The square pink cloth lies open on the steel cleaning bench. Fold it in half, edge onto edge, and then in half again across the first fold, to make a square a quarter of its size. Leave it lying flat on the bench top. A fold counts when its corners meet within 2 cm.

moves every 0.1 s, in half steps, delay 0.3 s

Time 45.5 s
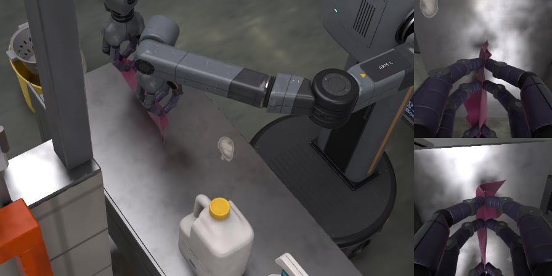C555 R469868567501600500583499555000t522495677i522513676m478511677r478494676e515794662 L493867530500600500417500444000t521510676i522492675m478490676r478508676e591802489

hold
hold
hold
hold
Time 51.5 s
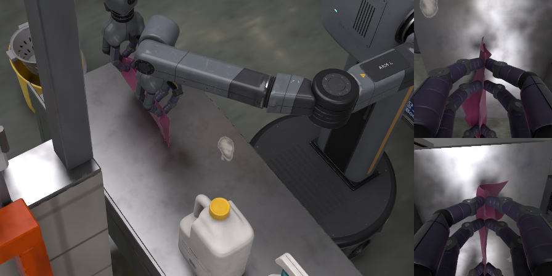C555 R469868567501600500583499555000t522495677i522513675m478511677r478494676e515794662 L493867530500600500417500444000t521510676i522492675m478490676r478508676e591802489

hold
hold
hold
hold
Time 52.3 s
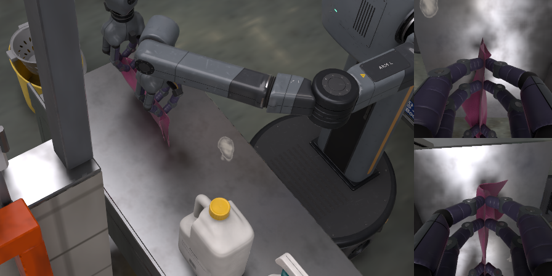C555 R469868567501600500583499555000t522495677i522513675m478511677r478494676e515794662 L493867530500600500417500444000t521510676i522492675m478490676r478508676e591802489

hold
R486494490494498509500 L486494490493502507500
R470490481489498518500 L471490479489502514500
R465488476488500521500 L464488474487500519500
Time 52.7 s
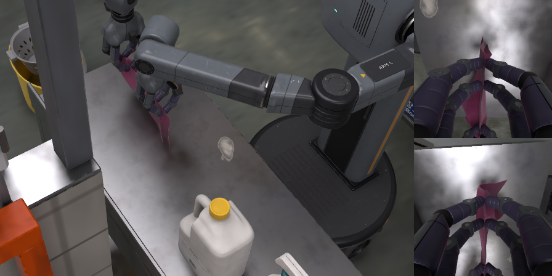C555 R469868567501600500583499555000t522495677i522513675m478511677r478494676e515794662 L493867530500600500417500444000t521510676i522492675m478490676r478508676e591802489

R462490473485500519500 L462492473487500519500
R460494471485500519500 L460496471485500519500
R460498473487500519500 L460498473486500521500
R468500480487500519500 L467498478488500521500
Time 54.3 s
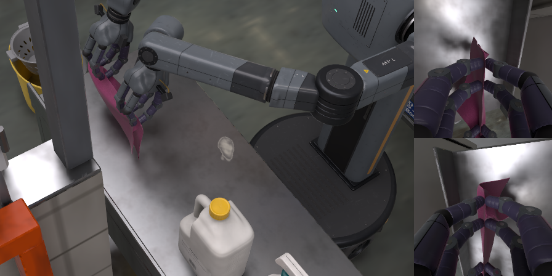C555 R453865556472594481578534553000t522495677i522513675m478511677r478494676e516795665 L477865519472594481422466448000t522510676i522492675m478490676r478508677e592797488

hold
hold
hold
hold
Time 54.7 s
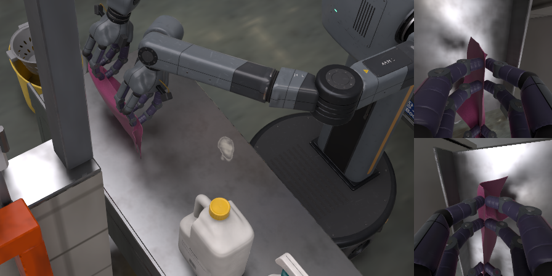C555 R453865556472594481578534553000t522495677i522512675m478511677r478494676e516795665 L477865519472594481422466448000t522510676i522492675m478490676r478508677e592797488

hold
hold
hold
hold
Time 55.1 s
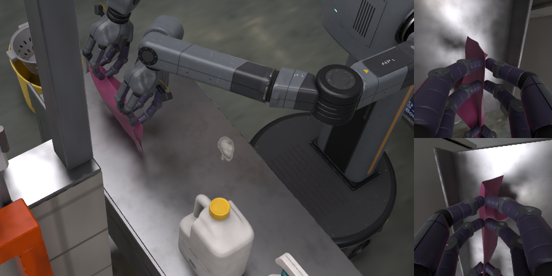C555 R453865556472594481578534553000t522495677i522512675m478511677r478494676e516795665 L477865519472594481422466448000t522510676i522492675m478490676r478508677e592797488

hold
hold
hold
hold
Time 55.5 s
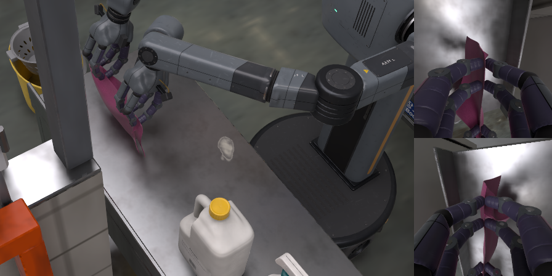C555 R453865556472594481578534553000t522496677i522512675m478511677r478494676e516795665 L477865519472594481422466448000t521510676i522492675m478490676r478508677e592797488

hold
hold
hold
hold
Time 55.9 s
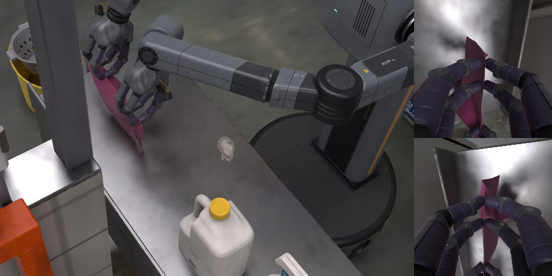C555 R453865556472594481578534553000t522496677i522512675m478511677r478494676e516795665 L477865519472594481422466448000t522510676i522492675m478490676r478508677e592797488

hold
hold
hold
hold
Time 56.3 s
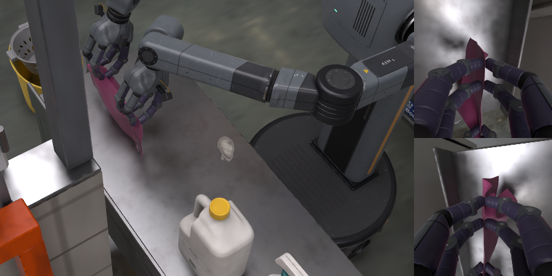C555 R453865556472594481578534553000t522496677i522512675m478511677r478494676e516795665 L477865519472594481422466448000t522510676i522492675m478490676r478508677e592797488

hold
hold
hold
hold
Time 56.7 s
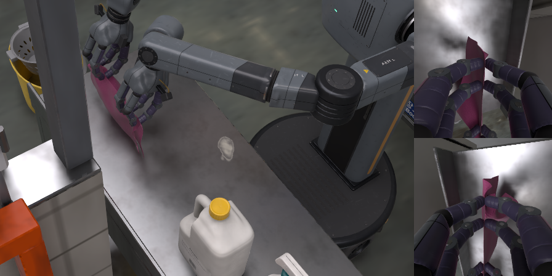C555 R453865556472594481578534553000t522496677i522512675m478511677r478493676e516795665 L477865519472594481422466448000t522510676i522492676m478490676r478508677e592797488

hold
hold
hold
hold
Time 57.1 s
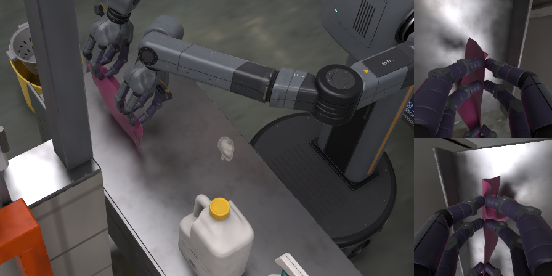C555 R453865556472594481578534553000t522496677i522512675m478511677r478493677e516795665 L477865519472594481422466448000t521510676i522492676m478490676r478508677e592797488

hold
hold
hold
hold
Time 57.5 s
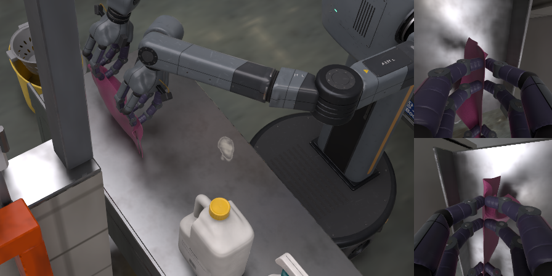C555 R453865556472594481578534553000t522496677i522512675m478511676r478493677e516795665 L477865519472594481422466448000t521510676i522492676m478490676r478508677e592797488

hold
hold
hold
hold
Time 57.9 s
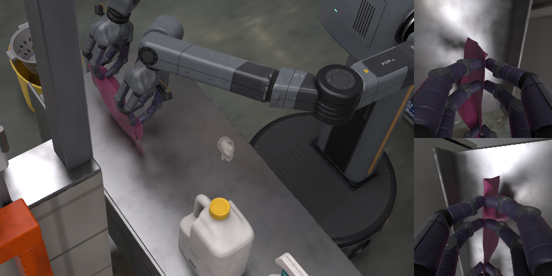C555 R453865556472594481578534553000t522496677i522512675m478511676r478493677e516795665 L477865519472594481422466448000t521510676i522492676m478490676r478508677e592797488

hold
hold
hold
hold
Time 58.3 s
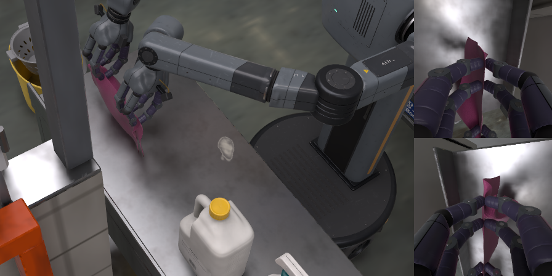C555 R453865556472594481578534553000t522496677i522512675m478511676r478493677e516795665 L477865519472594481422466448000t521510676i522492676m478490676r478508677e592797488

hold
hold
hold
hold
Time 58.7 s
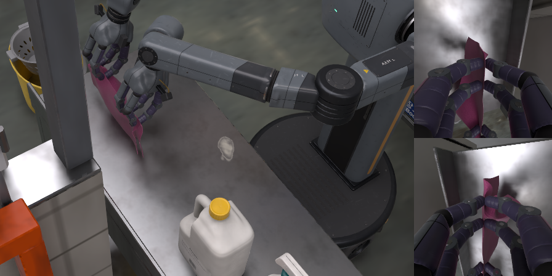C555 R453865556472594481578534553000t522496677i522512675m478510676r478493677e516795665 L477865519472594481422466448000t521510676i522492676m478490676r478508677e592797488

hold
hold
hold
hold
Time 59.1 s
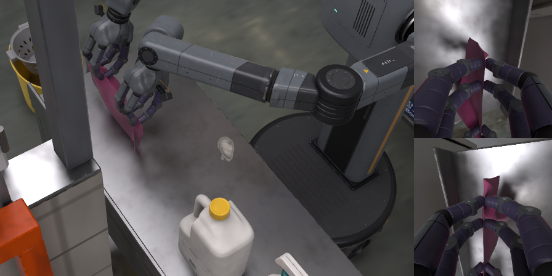C555 R453865556472594481578534553000t522496677i522512675m478510676r478493677e516795665 L477865519472594481422466448000t521510676i522492676m478490676r478508677e592797488

hold
hold
hold
hold
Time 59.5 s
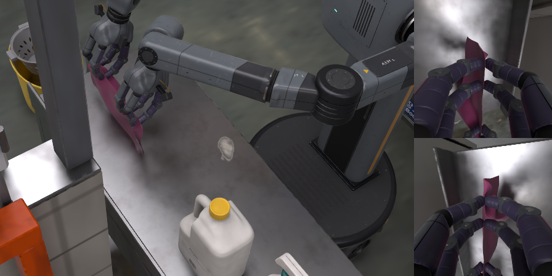C555 R453865556472594481578534553000t522496677i522512675m478510676r478493677e516795665 L477865519472594481422466448000t521510676i522492676m478490676r478508677e592797488

hold
hold
hold
hold
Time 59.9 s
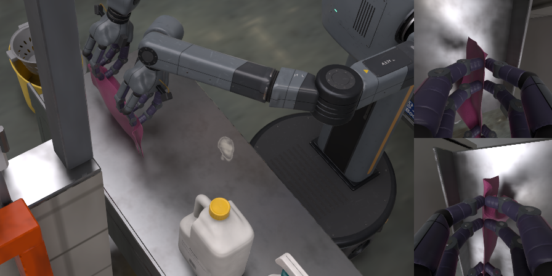C555 R453865556472594481578534553000t522496677i522512675m478510676r478493677e516795665 L477865519472594481422466448000t521510676i522492676m478490676r478508677e592797488

hold
hold
hold
hold
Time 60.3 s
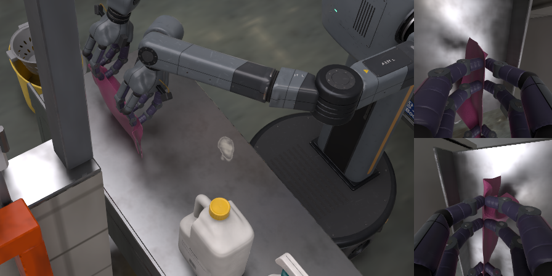C555 R453865556472594481578534553000t522496677i522512675m478510676r478493677e516795665 L477865519472594481422466448000t521510676i522492676m478490676r478508677e592797488

hold
hold
hold
hold
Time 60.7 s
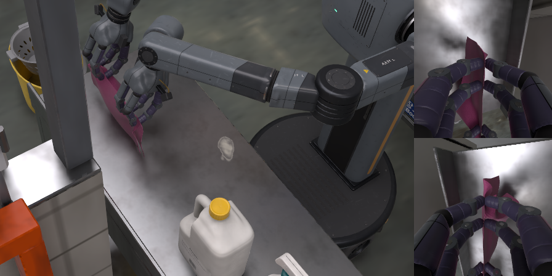C555 R453865556472594481578534553000t522496677i522512675m478510676r478493677e516795665 L477865519472594481422466448000t521510676i522492676m478490676r478508677e592797488

hold
hold
hold
hold
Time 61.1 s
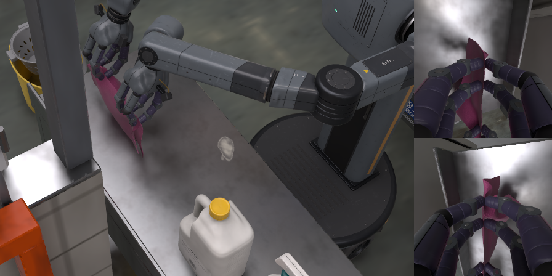C555 R453865556472594481578534553000t522496677i522512675m478510676r478493677e516795665 L477865519472594481422466448000t521510676i522492676m478490676r478508677e592797488

hold
hold
Rt500525486i500467483m500467481r500535479
Rt500519490i500475488m500474487r500527485
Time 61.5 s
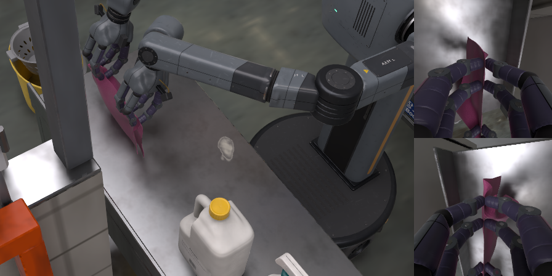C555 R453865556472594481578534553000t522496677i522512675m478510676r478493677e516795665 L477865519472594481422466448000t521510676i522492676m478490676r478508677e592797488

Rt500516493i500480492m500480491r500522489
Rt500513494i500484494m500483493r500518491
Rt500512495i500486495m500486494r500516493
Rt500510495i500488495m500488495r500514494
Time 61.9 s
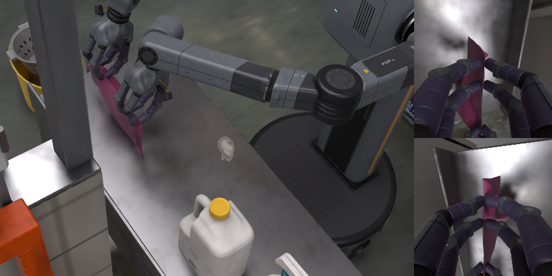C555 R453865556472594481578534553000t522496677i522512676m478510676r478493677e516795665 L477865519472594481422466448000t521510676i522492676m478490676r478508677e592797488

Rt500509496i500489496m500490496r500512495
Rt500508496i500490496r500511495
Rm500491496
Rt500507497i500491497m500492497r500510496
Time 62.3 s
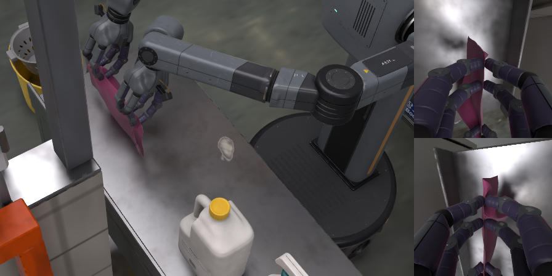C555 R453865556472594481578534553000t522495677i522513676m478511677r478492677e516795665 L477865519472594481422466448000t521510676i522492676m478490676r478508677e592797488

hold
Ri500492497m500492497r500509496
hold
hold
